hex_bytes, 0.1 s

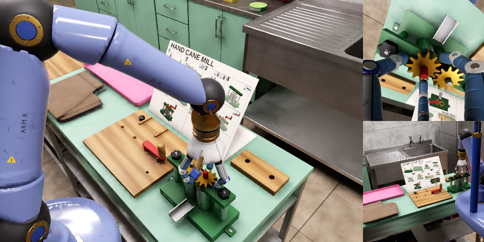R 33 583 469, 0 100 0, -66 0 75, 60, tips 0 -38 147, 33 19 147, -33 19 147. Base. Camera 720, -3 64 77, 100 5 0

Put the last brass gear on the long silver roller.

7FE81576280080180F97580080D7FD800800800800800800800800800
